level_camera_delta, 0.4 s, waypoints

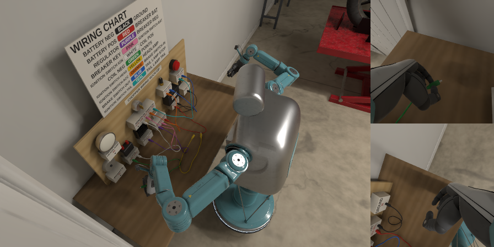R 228 960 1174, -78 41 -48, 17 87 47, 10, tips 17 29 107, 18 65 108, 7 43 74. L -282 1061 440, -57 75 33, -19 -51 84, 2, tips 18 -34 106, 18 -58 108, 6 -45 65. Base. Camera 1927, -5 78 62, 100 6 0

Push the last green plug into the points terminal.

R500500500500500500501t501499500i500500500m500500499 L478498512518526502498t501496498i501503498m500500500 B500500500
